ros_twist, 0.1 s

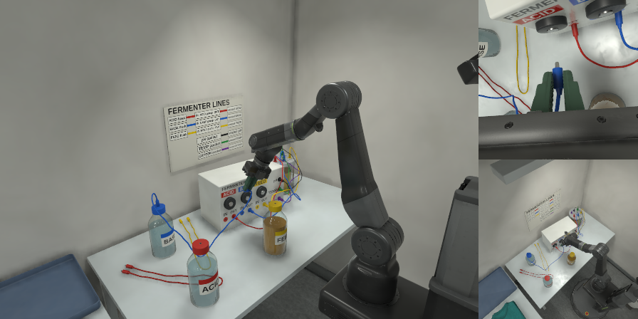R 606 10 1004, 36 25 -90, -23 -91 -35, 12. Base. Camera -205 795 1537, 70 -64 -33, -68 -73 -3

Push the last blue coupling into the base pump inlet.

twist: {linear: {x: -0.005, y: -0.110, z: -0.020}, angular: {x: 0.54, y: -0.38, z: 0.14}}
gripper: {position: 0.000}
cmd_vel: {linear: {x: 0.000, y: 0.000}, angular: {z: 0.00}}
